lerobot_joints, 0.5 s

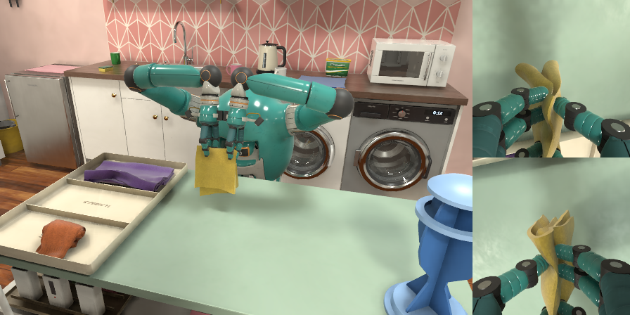R joints 153 52 -82 103 -73 89 85, 487 -8 973, 28 5 -96, -96 2 -28, 4, tips 0 -10 143, 12 11 145, -12 12 145. L joints 145 62 -72 110 -76 95 82, 487 71 974, 29 -5 -96, 96 1 29, 3, tips 0 10 143, 12 -11 145, -12 -10 145. Torso joints 281. Base. Camera 1433 367 1408, -88 -26 -41, -29 96 1
{"right_j1.pos": 153.0, "right_j2.pos": 52.4, "right_j3.pos": -82.1, "right_j4.pos": 103.2, "right_j5.pos": -73.5, "right_j6.pos": 88.8, "right_j7.pos": 84.8, "right_grip.pos": 3, "right_thumb_x.pos": 0.0, "right_thumb_y.pos": -10.3, "right_thumb_z.pos": 143.3, "right_index_x.pos": 11.5, "right_index_y.pos": 10.5, "right_index_z.pos": 144.9, "right_middle_x.pos": -11.5, "right_middle_y.pos": 11.9, "right_middle_z.pos": 145.0, "left_j1.pos": 144.6, "left_j2.pos": 62.2, "left_j3.pos": -72.2, "left_j4.pos": 110.0, "left_j5.pos": -76.3, "left_j6.pos": 94.8, "left_j7.pos": 81.6, "left_grip.pos": 2, "left_thumb_x.pos": 0.0, "left_thumb_y.pos": 9.9, "left_thumb_z.pos": 143.2, "left_index_x.pos": 11.5, "left_index_y.pos": -10.9, "left_index_z.pos": 144.7, "left_middle_x.pos": -11.5, "left_middle_y.pos": -9.5, "left_middle_z.pos": 144.8, "t1.pos": 281.1, "forward.pos": 0.0, "left.pos": 0.0, "turn_left.pos": 0.0}

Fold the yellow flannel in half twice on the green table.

{"right_j1.pos": 152.4, "right_j2.pos": 51.7, "right_j3.pos": -84.6, "right_j4.pos": 103.7, "right_j5.pos": -85.5, "right_j6.pos": 85.1, "right_j7.pos": 86.0, "right_grip.pos": 0, "right_thumb_x.pos": 0.0, "right_thumb_y.pos": 10.2, "right_thumb_z.pos": 132.0, "right_index_x.pos": 11.5, "right_index_y.pos": -5.5, "right_index_z.pos": 137.8, "right_middle_x.pos": -11.5, "right_middle_y.pos": -4.2, "right_middle_z.pos": 138.0, "left_j1.pos": 143.1, "left_j2.pos": 62.7, "left_j3.pos": -73.9, "left_j4.pos": 111.4, "left_j5.pos": -88.9, "left_j6.pos": 91.0, "left_j7.pos": 81.5, "left_grip.pos": 0, "left_thumb_x.pos": 0.0, "left_thumb_y.pos": -10.4, "left_thumb_z.pos": 132.0, "left_index_x.pos": 11.5, "left_index_y.pos": 5.3, "left_index_z.pos": 137.3, "left_middle_x.pos": -11.5, "left_middle_y.pos": 5.7, "left_middle_z.pos": 137.3, "t1.pos": 281.1, "forward.pos": -0.1, "left.pos": -0.1, "turn_left.pos": 0.0}
